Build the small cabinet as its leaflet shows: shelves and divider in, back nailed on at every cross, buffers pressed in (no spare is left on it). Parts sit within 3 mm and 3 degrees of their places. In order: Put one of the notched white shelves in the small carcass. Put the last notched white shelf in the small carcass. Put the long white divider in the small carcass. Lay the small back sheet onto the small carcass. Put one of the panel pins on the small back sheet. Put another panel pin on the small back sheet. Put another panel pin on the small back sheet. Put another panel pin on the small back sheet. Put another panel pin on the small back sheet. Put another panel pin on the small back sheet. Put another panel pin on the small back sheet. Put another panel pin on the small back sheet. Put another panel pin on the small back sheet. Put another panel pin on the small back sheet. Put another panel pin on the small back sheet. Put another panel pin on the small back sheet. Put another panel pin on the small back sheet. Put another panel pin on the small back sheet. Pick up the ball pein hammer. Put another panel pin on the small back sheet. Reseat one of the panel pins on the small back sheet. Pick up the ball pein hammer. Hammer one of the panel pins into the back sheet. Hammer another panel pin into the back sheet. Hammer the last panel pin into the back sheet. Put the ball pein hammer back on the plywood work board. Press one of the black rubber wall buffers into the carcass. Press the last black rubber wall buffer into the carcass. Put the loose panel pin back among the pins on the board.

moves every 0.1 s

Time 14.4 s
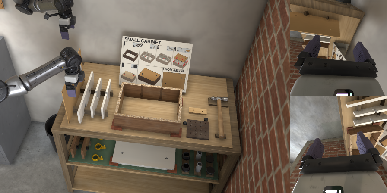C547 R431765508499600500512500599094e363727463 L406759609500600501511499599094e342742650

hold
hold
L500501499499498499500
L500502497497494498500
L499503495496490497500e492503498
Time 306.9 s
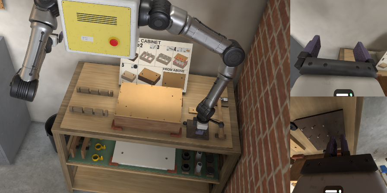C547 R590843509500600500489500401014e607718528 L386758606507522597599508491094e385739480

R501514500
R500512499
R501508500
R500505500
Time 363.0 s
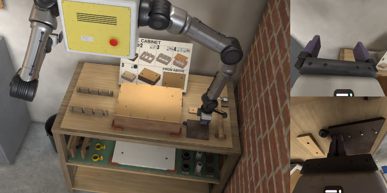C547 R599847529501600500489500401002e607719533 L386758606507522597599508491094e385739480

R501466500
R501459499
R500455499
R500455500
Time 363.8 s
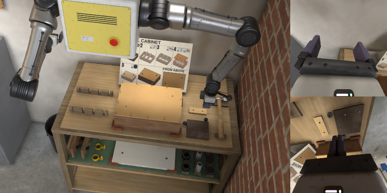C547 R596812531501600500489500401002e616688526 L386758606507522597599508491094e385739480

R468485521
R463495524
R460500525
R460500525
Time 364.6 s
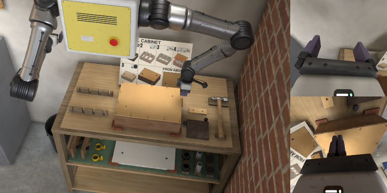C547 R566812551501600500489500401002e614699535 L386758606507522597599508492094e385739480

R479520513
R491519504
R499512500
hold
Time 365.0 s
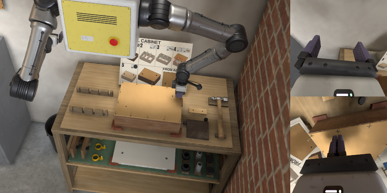C547 R562818553501600500489500401002e612707541 L386758606507522597599508491094e385738480

hold
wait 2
R500503500
R500505499
R499506499
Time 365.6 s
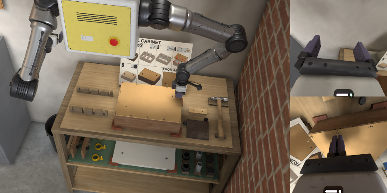C547 R562819553501600500489500401002e611708542 L386758606507522597599508491094e385738480

R500504500
R500502500
hold
hold
hold
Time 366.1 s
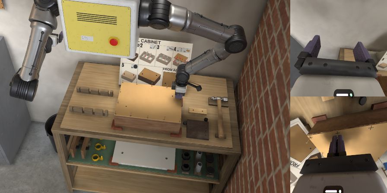C547 R562820553501600500489500401002e611709542 L386758606507522597599508491094e385738480

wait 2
R500501500
R500502500
R500502500
R500502500
R500503500
hold
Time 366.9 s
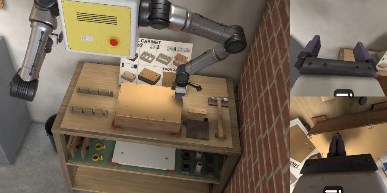C547 R562820553501600500489500401002e611710542 L386758606507522597599508491094e385738480

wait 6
R500503500
R500504500
hold
R500505500
R500506500
R500507500
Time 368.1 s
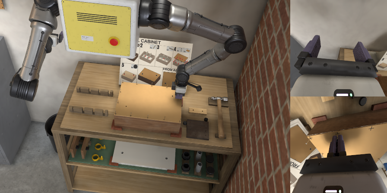C547 R562821553501600500489500401002e611710542 L386758606507522597599508491094e385738480

R499508500
R498507500
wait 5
R497505500
hold
R496505500
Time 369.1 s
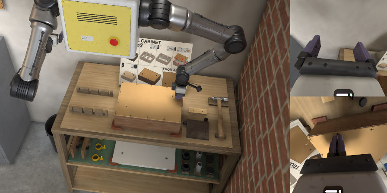C547 R562821553502600500489500401002e611710542 L386758606507522597599508491094e385738480

R495505500
hold
hold
hold
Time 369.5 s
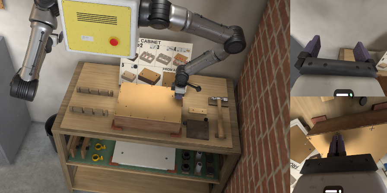C547 R562821553502600500489500401002e610711543 L386758606507522597599508491094e385738480

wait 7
R498505500
R498506500
hold
R498507500
hold
hold
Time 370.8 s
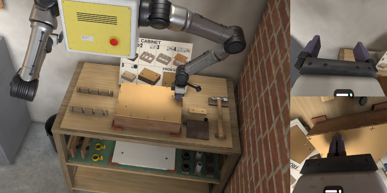C547 R562821553502600500489500401002e610711543 L386758606507522597599508491094e385738480

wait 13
R499505499
R499504499
R499503500
R499502500
hold
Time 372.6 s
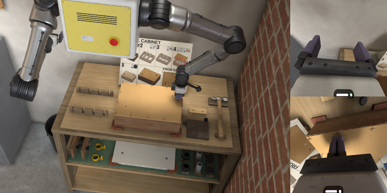C547 R562822553501600500489500401002e610711543 L386758606507522597599508491094e385738480

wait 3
R499502500500500501514
R499502500500500501510
hold
R499501500500500500500
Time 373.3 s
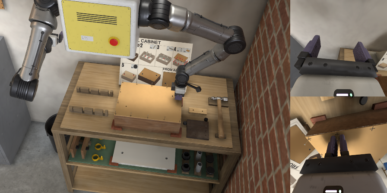C547 R561822553501600500489500401015e610711543 L386758606507522597599508491094e385738480

hold
hold
hold
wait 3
R500489500
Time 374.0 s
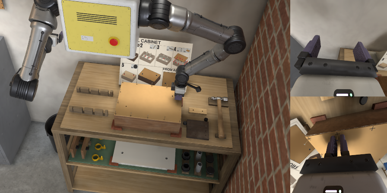C547 R561822553501600500489500401012e610711543 L386758606507522597599508491094e385738480

R502479499
R512476491
R524481482
R533489473
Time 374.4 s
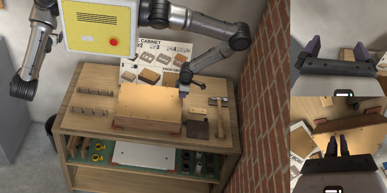C547 R568813548501600500489500401012e613702537 L386758606507522597599508491094e385738480

R537496469
R538500469
R539500469
R540500469
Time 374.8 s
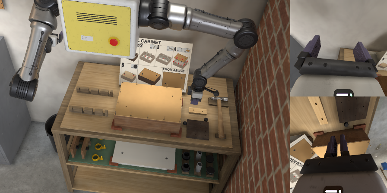C547 R583812535501600500489500401012e615692529 L386758606507522597599508491094e385738480

R539501469500500500504
R536506471
R531514475
R521528483
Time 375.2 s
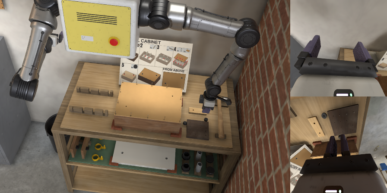C547 R597816524501600500489500401016e615689527 L386758606507522597599508491094e385738480

R511541491
R503548496500500500497e491547513
R500548498
R500539500
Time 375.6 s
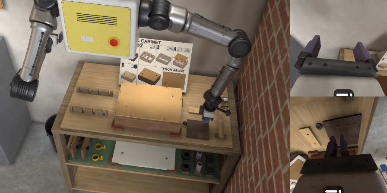C547 R599835522500600500489500401013e612707531 L386758606507522597599508491094e385739480

R500527500
R500513500
hold
hold
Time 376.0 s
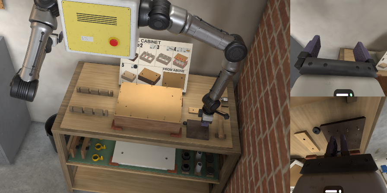C547 R599840522500600500489500401013e610713531 L386758606507522597599508491094e385739480

R500500500
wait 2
R500505500
R500511501500500500497
R499515501500500500507
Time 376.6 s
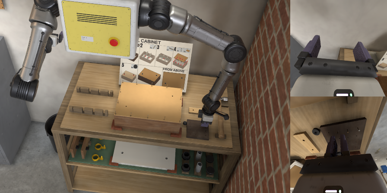C547 R599842522500600500489500401013e609715531 L386758606507522597599508491094e385739480

R500515501
R500512500
R500508500
R500505501
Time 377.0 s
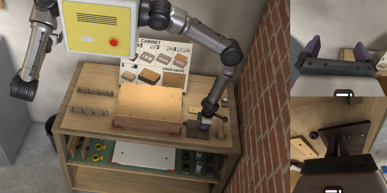C547 R599847522501600500489500401010e607720531 L386758606507522597599508491094e385739480

hold
hold
hold
R501500500500500500490
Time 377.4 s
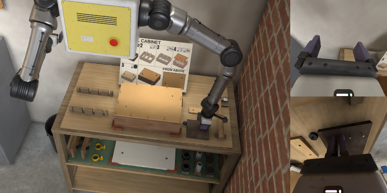C547 R599848523501600500489500401010e606721531 L386758606507522597599508491094e385739480

hold
hold
hold
hold
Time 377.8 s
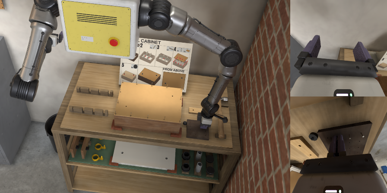C547 R599848522501600500489500401002e606721531 L386758606507522597599508491094e385739480

hold
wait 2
R500489500
R500477500
R501463501
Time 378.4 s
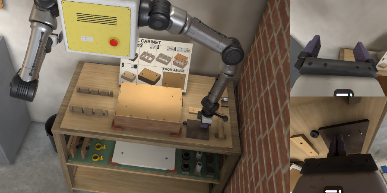C547 R599843522501600500489500401002e608717531 L386758606507522597599508491094e385739480

R500456500
R500452499
R499451499
R496452501
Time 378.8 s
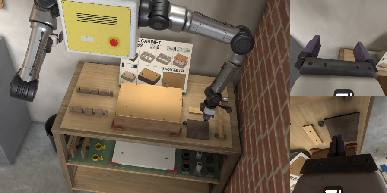C547 R599825522501600500489500401002e614698529 L386758606507522597599508491094e385739480

R490455503
R478466505
R466478508
R457491511
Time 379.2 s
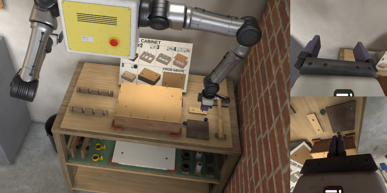C547 R591810524501600500489500401002e616686525 L386758606507522597599508491094e385739480

R453497512
R452500512
R453502511
R455509510e495534519
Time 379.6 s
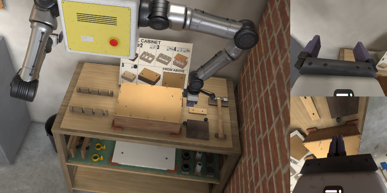C547 R572809529501600500489500401002e615694528 L386758606507522597599508492094e385739480

R460516509
R474521508
R489520502
R498512500
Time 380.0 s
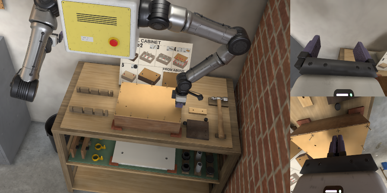C547 R560817532501600500489500401002e612707535 L386758606507522597599508492094e385739480

R500504500
hold
hold
hold
R500503500
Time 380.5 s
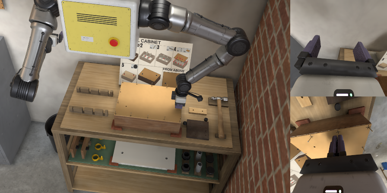C547 R560818532501600500489500401002e612708536 L386758606507522597599508491094e385739480

R499505499
R499506500
R500504500
hold
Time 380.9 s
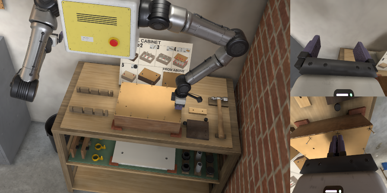C547 R560820532501600500489500401002e611710536 L386758606507522597599508491094e385739480

hold
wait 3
R500501500
R500502500
R499502500
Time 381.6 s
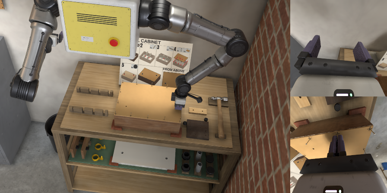C547 R560820532501600500489500401002e611710536 L386758606507522597599508491094e385739480

R499502500
R500502500
R500503500
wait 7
R501503501
R501504501
hold
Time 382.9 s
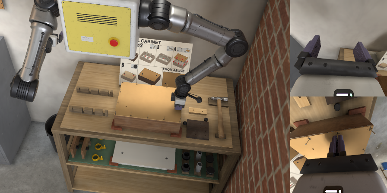C547 R560821532501600500489500401002e611710537 L386758606507522597599508491094e385739480

R501505501
R501506501
R501507501
hold
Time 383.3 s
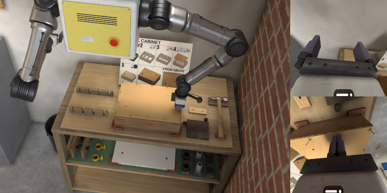C547 R560821532501600500489500401002e611711537 L386758606507522597599508491094e385739480

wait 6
R499505501
R499504501
R499502501
R499502500
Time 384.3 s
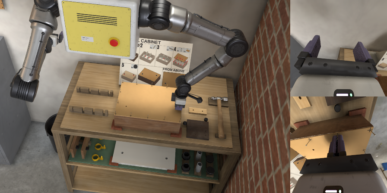C547 R561821532501600500489500401002e611711537 L386758606507522597599508491094e385739480

R499501500
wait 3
R499501500500500500515
R499501500500500500510
hold
hold
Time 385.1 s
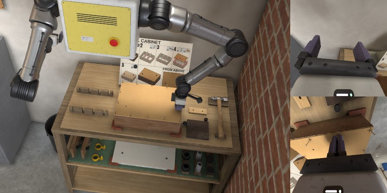C547 R560821532501600500489500401003e611711537 L386758606507522597599508491094e385739480

R500501501
hold
hold
hold
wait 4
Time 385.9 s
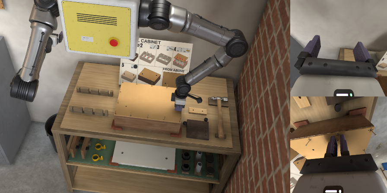C547 R560821532501600500489500401012e611711537 L386758606507522597599508491094e385739480

R500490500
R502480500
R512476503500501500500
R522481506501504499500
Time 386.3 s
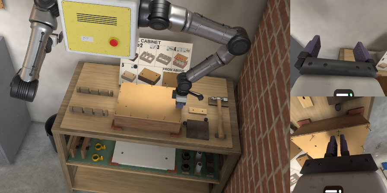C547 R562815532501600500489500401012e613705534 L386758606507522597599508491094e385739480

R525489508502509498500
R521497508502514497500
R518501507502517497500
R518502507503518497504
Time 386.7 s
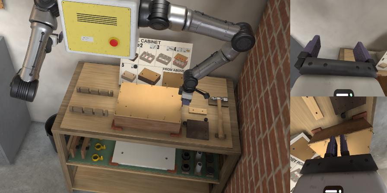C547 R571812536504600502472503404012e614698531 L386758606507522597599508491094e385739480

R519501507503518497500
R518501507503518496506
R518501507503517496500
R518501507503517497507
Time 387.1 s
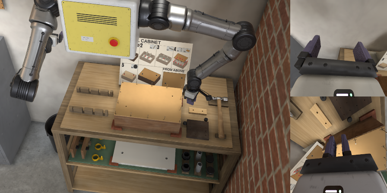C547 R578813538510599504449509415018e615696530 L386758606507522597599508491094e385739480

R519501507503517497500
R519501507503518496505
R518501507502518496500
R518501507502517497504
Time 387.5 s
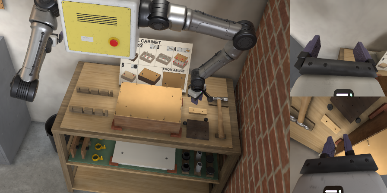C547 R586813541516599505430515430027e615695530 L386758606507522597599508491094e385739480

R519501507503517497500
R519501507503518496505
R518502507503518496500
R518502507503517497504
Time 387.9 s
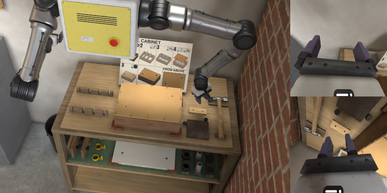C547 R594814544522597504416521451036e615694530 L386758606507522597599508491094e385739480

R518501506503517497500
R518501506503517496505
R518501506503518496500
R518501507503518497505
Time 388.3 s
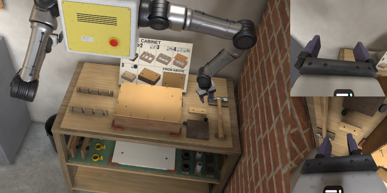C547 R600814546527596502408526470045e615694530 L386758606507522597599508491094e385739480

R518501507502517497500
R518501506502517497504
R517501506503517496500
R518503506503517496505
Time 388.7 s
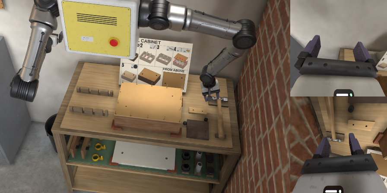C547 R609815549532595498405532498054e615694531 L386758606507522597599508491094e385739480

R520513508502512498500e498511510
R522525510501507499500
R524534512
R522537510
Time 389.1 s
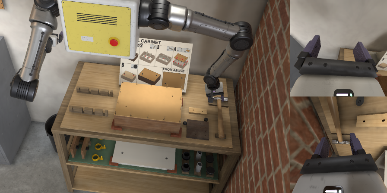C547 R618824553534594495407534511059e614702536 L386758606507522597599508491094e385739480

R517531506
R510523502
R505512499
hold
